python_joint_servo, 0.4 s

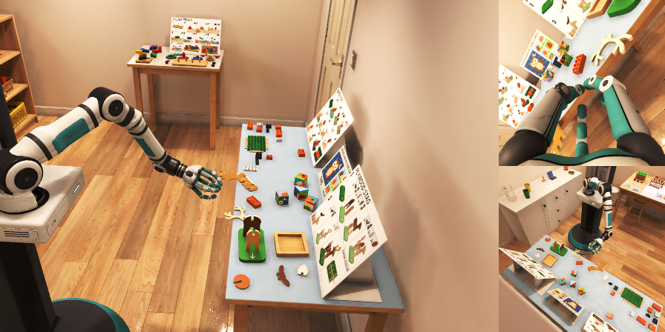R joints -54 66 85 -101 63 -16, 625 413 58, 93 -21 -31, -24 30 -92, 39, tips 0 -6 146, 17 -6 147, 23 31 146, -22 31 146, -17 -5 146. Torso joints 644. Base. Camera 744 -1016 1048, 1 85 -52, 100 2 5
arm.servo_j([-0.950, 1.145, 1.487, -1.770, 1.104, -0.274])
arm.gripper.move(0.039)
arm.move_thumb(0.000, -0.006, 0.146)
arm.move_index(0.017, -0.006, 0.147)
arm.move_middle(0.023, 0.031, 0.146)
arm.move_ring(-0.022, 0.031, 0.146)
arm.move_little(-0.017, -0.005, 0.146)
torso.move(0.644)
base.move(0.000, 0.000, 0.000)

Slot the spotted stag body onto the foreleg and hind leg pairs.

arm.servo_j([-1.015, 1.326, 1.344, -2.104, 1.200, -0.305])
arm.gripper.move(0.040)
arm.move_thumb(0.000, -0.006, 0.145)
arm.move_index(0.017, -0.005, 0.147)
arm.move_little(-0.018, -0.006, 0.147)
